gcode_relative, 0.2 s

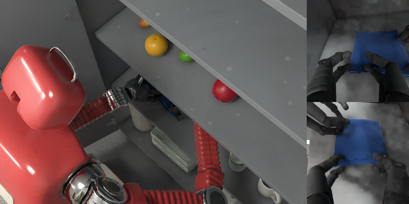R 613 -18 444, 22 56 -80, 98 -15 16, 72, tips 19 -44 147, 18 44 147, -18 45 147, -18 -45 146. L 586 122 450, 79 6 -62, -2 -99 -11, 34, tips 18 25 147, 18 -25 147, -18 -25 147, -18 24 146. Camera 30 -637 2071, 27 38 -88, 72 -69 -8

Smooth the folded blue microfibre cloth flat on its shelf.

T1 G91 G1 X-0.5 Y5.8 Z-0.3 A0.0 B0.0 C0.0 S72.5
T2 G91 G1 X0.0 Y0.0 Z0.0 A0.0 B0.0 C0.0 S34.0
